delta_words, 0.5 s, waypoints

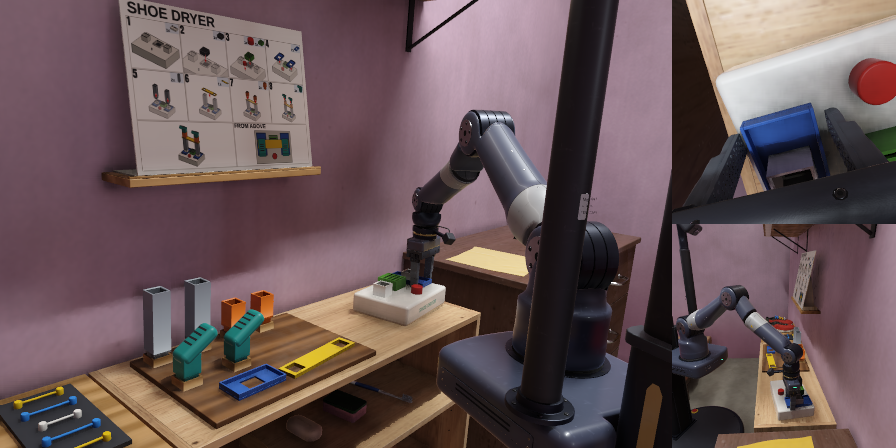R 256 440 1424, 0 100 0, -58 0 -82, 72. Base. Camera 1227, 1 20 98, 100 -5 0

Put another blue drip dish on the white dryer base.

R left 2 up 23 near 12 ccw 2 open 1 B500500500
